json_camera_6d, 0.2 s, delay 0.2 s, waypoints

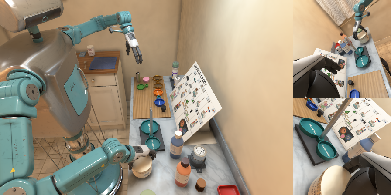R -24 286 762, 3 76 65, 87 -35 36, 88, tips 16 -6 125, 22 97 126, 4 97 125. L -78 -231 995, 3 76 65, -54 -53 65, 96, tips 15 17 120, 21 -111 121, 4 -111 122. Base. Camera 787, -3 -76 -65
{"right": {"position": [-0.024, 0.286, 0.762], "rotation": [-0.498, -0.555, 0.666, 0.867, -0.346, 0.360], "gripper": 0.088, "thumb": [0.016, -0.006, 0.125], "index": [0.022, 0.097, 0.126], "middle": [0.004, 0.097, 0.125]}, "left": {"position": [-0.078, -0.231, 0.995], "rotation": [-0.840, 0.367, -0.399, -0.542, -0.533, 0.650], "gripper": 0.096, "thumb": [0.015, 0.017, 0.120], "index": [0.021, -0.111, 0.121], "middle": [0.004, -0.111, 0.122]}, "base": [0.000, 0.000, 0.000]}

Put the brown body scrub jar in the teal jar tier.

{"right": {"position": [-0.027, 0.259, 0.749], "rotation": [-0.490, -0.553, 0.674, 0.872, -0.334, 0.359], "gripper": 0.074, "thumb": [0.017, 0.033, 0.127], "index": [0.020, 0.073, 0.128], "middle": [0.005, 0.079, 0.124]}, "left": {"position": [-0.079, -0.231, 0.995], "rotation": [-0.839, 0.370, -0.399, -0.544, -0.533, 0.649], "gripper": 0.096, "thumb": [0.015, 0.017, 0.120], "index": [0.021, -0.112, 0.121], "middle": [0.004, -0.111, 0.122]}, "base": [0.000, 0.000, 0.000]}
